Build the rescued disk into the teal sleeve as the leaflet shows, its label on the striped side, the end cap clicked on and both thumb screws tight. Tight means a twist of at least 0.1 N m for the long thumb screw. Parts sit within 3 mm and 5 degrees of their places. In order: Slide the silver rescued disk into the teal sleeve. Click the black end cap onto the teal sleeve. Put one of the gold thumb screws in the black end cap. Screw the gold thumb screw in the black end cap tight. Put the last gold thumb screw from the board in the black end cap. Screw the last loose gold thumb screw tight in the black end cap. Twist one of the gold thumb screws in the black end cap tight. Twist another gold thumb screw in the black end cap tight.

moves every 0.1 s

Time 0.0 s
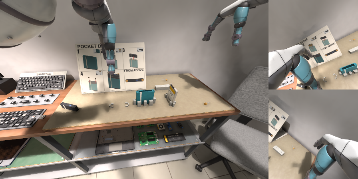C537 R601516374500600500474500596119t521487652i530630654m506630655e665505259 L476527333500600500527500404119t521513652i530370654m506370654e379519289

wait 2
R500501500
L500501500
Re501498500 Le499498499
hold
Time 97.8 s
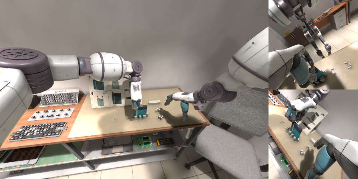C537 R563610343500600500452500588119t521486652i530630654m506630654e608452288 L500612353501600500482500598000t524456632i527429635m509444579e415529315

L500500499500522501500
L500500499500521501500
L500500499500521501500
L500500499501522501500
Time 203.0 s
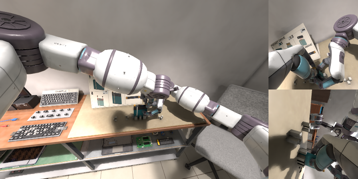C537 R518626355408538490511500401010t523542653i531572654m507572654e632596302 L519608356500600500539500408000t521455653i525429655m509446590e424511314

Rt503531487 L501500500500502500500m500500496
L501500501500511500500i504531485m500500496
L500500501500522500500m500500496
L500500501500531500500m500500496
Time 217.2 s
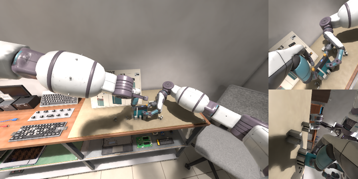C537 R517626355408538490511500401010t522542652i531572654m507573654e631596302 L500608353500600500473500404015t522466653i523416655m508445585e389509299

Lm500500503
Lt499498500i499500500m500500506
L500500500500496500500t499497500i500503500m500500505
L500499500500492500500t500496500
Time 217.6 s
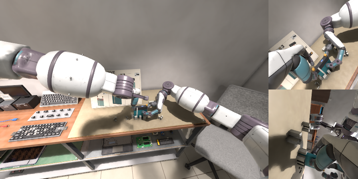C537 R517626355408538490511500401010t522542652i531572654m507573654e631596302 L499608353500600500477500403013t521465653i523417655m509446592e389509299

L501499500499485500500t500501500i500500501
L501499499499477500500t500499500i500502500
L501500499500472500500t501493499i501508498m500500499e526499514
L500500499500469501500t500501500i500502499m500500499
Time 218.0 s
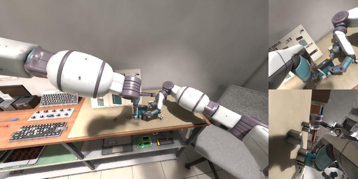C537 R517626355408538490511500401010t522542652i531572654m506573654e631596302 L499608352501600499508499400007t522461653i524422654m509446592e395509302

L500500500500469501500t499500500i500501500m500500501
L501499500500470501500t499503501i499498501m500500501
L501500499500475501500i500499501
L500500499500482501500
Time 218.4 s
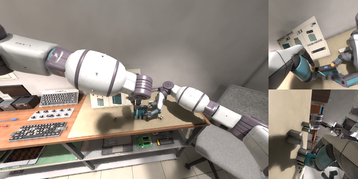C537 R517626355408538490511500401010t522542652i531572654m506573654e631596302 L499607352501600499545499411011t521464653i523420655m509446593e405510308

L500500499500490501500
R500499500
hold
hold
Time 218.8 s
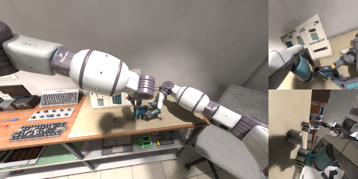C537 R517626355408538490511500401010t523542652i531572654m507573654e631596302 L499607352501600499550499413011t521464654i523420655m509446593e408510309

L499500501
L498501502t500497500i500503500
Lt500494500i500506500
Lt500494500i500506500
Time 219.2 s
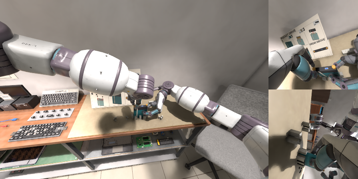C537 R517626355408538490511500401010t523542652i531572654m507573654e631596302 L499608353500600499550499413007t521462654i523423655m509446593e407510309

Lt500494500i501507500
Lt500495500i501507500
Lt500497500i500502500
Lt501489497i502512496m500500498
L500500500t503479492i504522491m500501496
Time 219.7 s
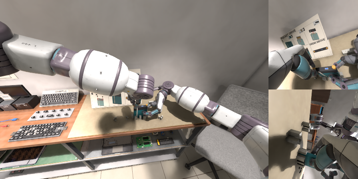C537 R517626355408538490511500401010t523542652i531572654m507573654e631596302 L499608353500600499550499413000t521457654i524428656m509446593e407510309

L500500500500502501500t504471487i506530486
L500500500500512500500m500500496e491493496
L500499500500525500500t504470488m500500496
L499499500500535500500m500500496
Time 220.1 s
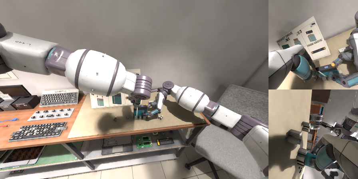C537 R517626355408537490511500401010t523542652i531572654m507573654e631596302 L499608353499600499535500406000t522456653i524430655m509446587e404508307

L499500499500540499500m500500496
L499500500500539499500
L500500500500534499500t500471488i506529487m500500496e470501483
L501499500500521499500
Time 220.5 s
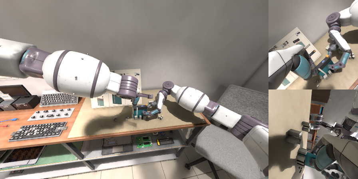C537 R517626355408538490511500401010t523542652i531572654m507573654e632596302 L499608353498600500485499401000t525455653i524430655m509446583e392508300

Lt499472488m500499497
hold
hold
L498499500t500480493i504521492m500499499
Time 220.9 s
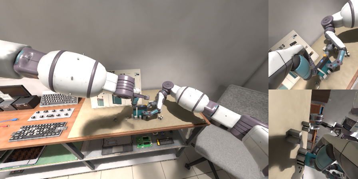C537 R517626355408538490511500401010t523542652i531572654m507573654e631596303 L499608353499600500478500403000t523454652i525431654m509445580e390509299

Lt500493498i501507498m500500499
Lt500501500i500499500m500501501
Lm500501501
Li500500499
